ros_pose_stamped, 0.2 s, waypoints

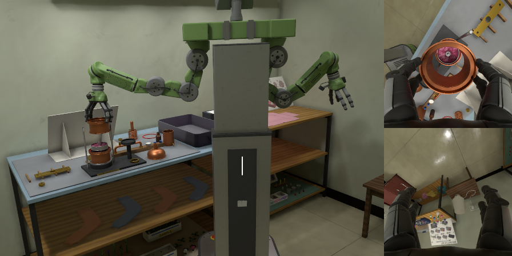R 104 -567 1069, 3 -34 -94, 100 8 0, 126, tips 18 -74 147, 18 74 147, -18 74 147, -18 -74 147. L 26 721 1047, -13 5 -99, 34 94 0, 103, tips 18 61 148, 18 -58 147, -18 -59 147, -18 59 147. Base. Camera -1695 206 1454, 96 2 -26, 1 -100 -4
right_pose: {position: {x: 0.1040, y: -0.5675, z: 1.0693}, orientation: {x: 0.667, y: 0.724, z: -0.116, w: 0.128}}
right_gripper: {position: 0.1261}
right_thumb: {thumb_x: 0.0184, thumb_y: -0.0739, thumb_z: 0.1466}
right_index: {index_x: 0.0184, index_y: 0.0737, index_z: 0.1467}
right_middle: {middle_x: -0.0184, middle_y: 0.0737, middle_z: 0.1467}
right_ring: {ring_x: -0.0184, ring_y: -0.0737, ring_z: 0.1467}
left_pose: {position: {x: 0.0262, y: 0.7207, z: 1.0467}, orientation: {x: -0.171, y: -0.983, z: -0.011, w: 0.070}}
left_gripper: {position: 0.1027}
left_thumb: {thumb_x: 0.0183, thumb_y: 0.0606, thumb_z: 0.1483}
left_index: {index_x: 0.0184, index_y: -0.0581, index_z: 0.1474}
left_middle: {middle_x: -0.0184, middle_y: -0.0589, middle_z: 0.1473}
left_ring: {ring_x: -0.0184, ring_y: 0.0595, ring_z: 0.1471}
base: {forward: 0.0000, left: 0.0000, turn_left: 0.000}

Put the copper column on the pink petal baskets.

right_pose: {position: {x: 0.1040, y: -0.5676, z: 1.0690}, orientation: {x: 0.667, y: 0.724, z: -0.116, w: 0.128}}
right_thumb: {thumb_x: 0.0184, thumb_y: -0.0738, thumb_z: 0.1467}
right_index: {index_x: 0.0184, index_y: 0.0736, index_z: 0.1467}
right_middle: {middle_x: -0.0184, middle_y: 0.0736, middle_z: 0.1467}
right_ring: {ring_x: -0.0184, ring_y: -0.0736, ring_z: 0.1467}
left_pose: {position: {x: 0.0151, y: 0.7259, z: 1.0359}, orientation: {x: -0.171, y: -0.983, z: -0.011, w: 0.070}}
left_gripper: {position: 0.0880}
left_thumb: {thumb_x: 0.0183, thumb_y: 0.0478, thumb_z: 0.1496}
left_index: {index_x: 0.0204, index_y: -0.0351, index_z: 0.1484}
left_middle: {middle_x: -0.0164, middle_y: -0.0340, middle_z: 0.1483}
left_ring: {ring_x: -0.0164, ring_y: 0.0304, ring_z: 0.1480}
base: {forward: 0.0002, left: -0.0001, turn_left: 0.000}
